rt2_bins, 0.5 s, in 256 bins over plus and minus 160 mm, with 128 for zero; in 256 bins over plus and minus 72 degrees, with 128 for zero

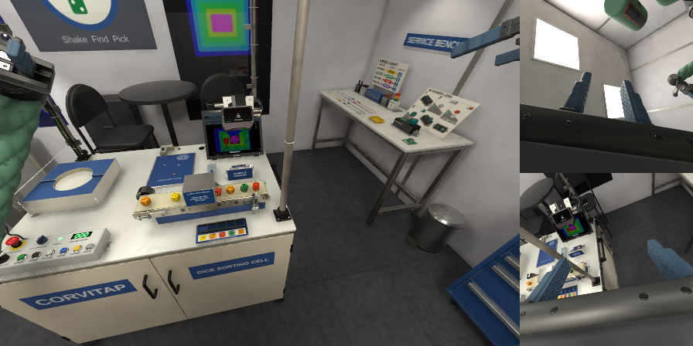R 507 -539 1544, 87 5 -49, -2 -99 -14, 110. L 509 265 1581, -75 -54 39, 28 -79 -55, 42. Base. Camera 145 -19 1603, 77 -15 -62, -19 -98 0

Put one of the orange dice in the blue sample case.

0 128 128 128 128 128 128 0 231 123 136 128 179 163 157 128 128 128
